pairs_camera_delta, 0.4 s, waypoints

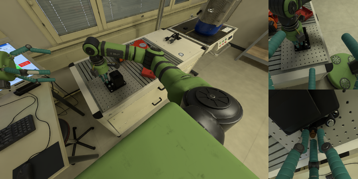R -187 -62 588, 0 56 83, 62 65 -44, 18. L -284 -73 311, 81 -9 58, 57 38 -73, 102. Camera 521, 0 -56 -83

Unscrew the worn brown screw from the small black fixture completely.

R: position x=+1 y=+0 z=+0 rotation rx=-0.1 ry=-21.4 rz=-31.5 grip=-18
